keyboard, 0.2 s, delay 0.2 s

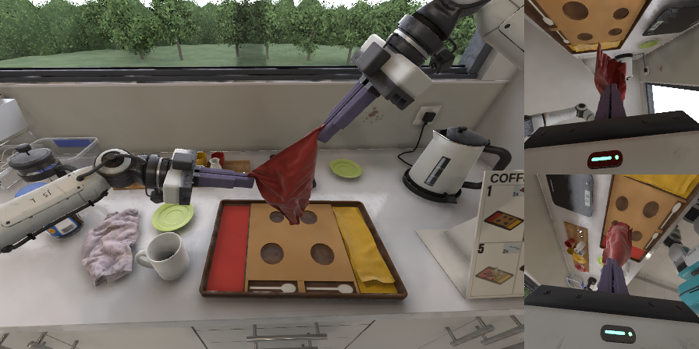R 123 195 371, -50 85 13, 10 21 -97, 2. L -32 306 355, 96 25 15, -15 0 99, 2. Base. Head -3 39. Camera 530, 0 63 78, 100 0 0

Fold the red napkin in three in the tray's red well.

R> d4 f7 s1 k2 j6 x1 L> a8 r12 x2
